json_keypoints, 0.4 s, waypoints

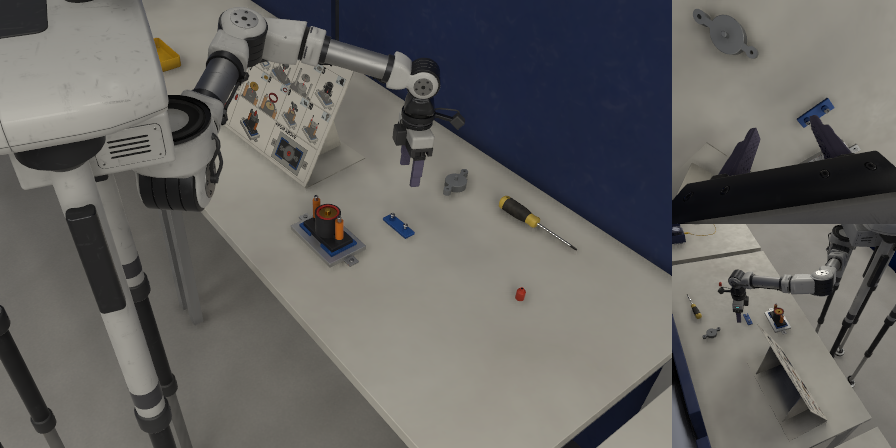R 741 189 107, -5 0 -100, -15 -99 0, 70. Base. Camera 202 -870 988, 25 71 -66, 95 -33 0
{"arm": {"points": [746.5, 188.4, 226.9, 747.5, 233.2, 106.8, 734.0, 144.1, 107.2]}, "base": [0.0, 0.0, 0.000]}

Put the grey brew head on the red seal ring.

{"arm": {"points": [839.5, 214.3, 211.9, 819.9, 254.5, 91.8, 856.6, 172.1, 92.1]}, "base": [0.1, 0.0, 0.000]}
